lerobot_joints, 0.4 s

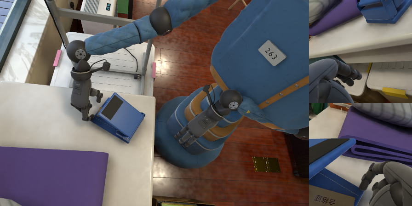R joints 28 24 2 61 59 -73 -38, 535 -340 29, -18 32 -93, 90 43 -3, 31, tips 17 14 108, 27 79 110, 6 44 75, -13 40 66. L joints -1 1 -58 102 -35 -79 58, 296 -41 -2, 0 0 -100, -100 0 0, 96, tips 17 13 122, 29 -106 123, 6 -107 125, -18 -107 121. Torso joints 406. Camera 623 -81 710, -38 -18 -91, -72 67 17
{"right_j1.pos": 28.4, "right_j2.pos": 23.7, "right_j3.pos": 2.4, "right_j4.pos": 60.7, "right_j5.pos": 58.5, "right_j6.pos": -73.1, "right_j7.pos": -38.0, "right_grip.pos": 32, "right_thumb_x.pos": 17.1, "right_thumb_y.pos": 14.1, "right_thumb_z.pos": 108.1, "right_index_x.pos": 26.9, "right_index_y.pos": 78.9, "right_index_z.pos": 109.7, "right_middle_x.pos": 5.6, "right_middle_y.pos": 44.0, "right_middle_z.pos": 74.5, "right_ring_x.pos": -13.1, "right_ring_y.pos": 40.2, "right_ring_z.pos": 66.5, "left_j1.pos": -1.2, "left_j2.pos": 0.7, "left_j3.pos": -58.4, "left_j4.pos": 101.9, "left_j5.pos": -35.0, "left_j6.pos": -78.8, "left_j7.pos": 58.5, "left_grip.pos": 100, "left_thumb_x.pos": 16.8, "left_thumb_y.pos": 12.6, "left_thumb_z.pos": 122.0, "left_index_x.pos": 29.1, "left_index_y.pos": -105.9, "left_index_z.pos": 123.5, "left_middle_x.pos": 5.6, "left_middle_y.pos": -106.9, "left_middle_z.pos": 124.6, "left_ring_x.pos": -18.0, "left_ring_y.pos": -107.0, "left_ring_z.pos": 121.0, "t1.pos": 405.5}

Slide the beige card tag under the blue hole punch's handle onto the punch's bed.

{"right_j1.pos": 41.4, "right_j2.pos": 27.8, "right_j3.pos": 2.0, "right_j4.pos": 43.9, "right_j5.pos": 60.2, "right_j6.pos": -76.0, "right_j7.pos": -45.8, "right_grip.pos": 32, "right_thumb_x.pos": 17.0, "right_thumb_y.pos": 14.1, "right_thumb_z.pos": 108.1, "right_index_x.pos": 27.2, "right_index_y.pos": 78.8, "right_index_z.pos": 109.4, "right_middle_x.pos": 5.6, "right_middle_y.pos": 43.9, "right_middle_z.pos": 74.1, "right_ring_x.pos": -13.2, "right_ring_y.pos": 39.8, "right_ring_z.pos": 66.4, "left_j1.pos": -1.2, "left_j2.pos": 0.8, "left_j3.pos": -58.4, "left_j4.pos": 102.0, "left_j5.pos": -35.0, "left_j6.pos": -78.8, "left_j7.pos": 58.5, "left_grip.pos": 100, "left_thumb_x.pos": 16.8, "left_thumb_y.pos": 12.6, "left_thumb_z.pos": 122.0, "left_index_x.pos": 29.1, "left_index_y.pos": -106.0, "left_index_z.pos": 123.5, "left_middle_x.pos": 5.6, "left_middle_y.pos": -106.9, "left_middle_z.pos": 124.6, "left_ring_x.pos": -18.0, "left_ring_y.pos": -107.0, "left_ring_z.pos": 121.0, "t1.pos": 405.6}
